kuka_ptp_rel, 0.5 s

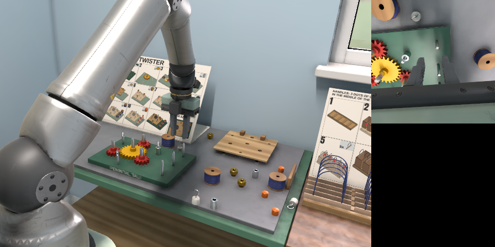R joints 13 41 24 92 -20 52 19, 604 37 119, 0 0 -100, 0 -100 0, 30. Torso joints 480. Base. Camera -250 -387 539, 84 40 -38, 44 -89 5

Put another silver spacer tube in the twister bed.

PTP_REL {A1 9.74, A2 3.14, A3 -1.54, A4 -6.52, A5 0.76, A6 2.88, A7 -13.11}
